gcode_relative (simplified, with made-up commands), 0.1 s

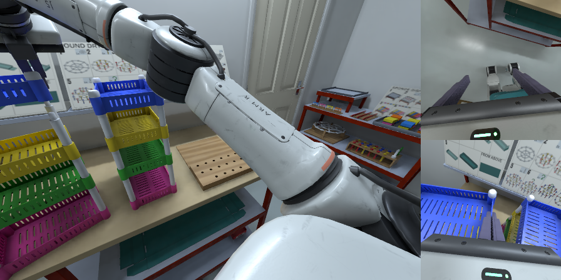R 734 -114 458, 69 -6 -72, -8 -100 0, 3. L 281 118 232, 0 0 -100, 0 -100 0, 128. Base. Head -51 30. Camera 128 -69 530, 55 -67 -50, -77 -63 0

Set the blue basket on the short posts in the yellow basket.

T1 G91 G1 X0.2 Y1.1 Z-7.6 A0.0 B0.0 C0.0 S0.0
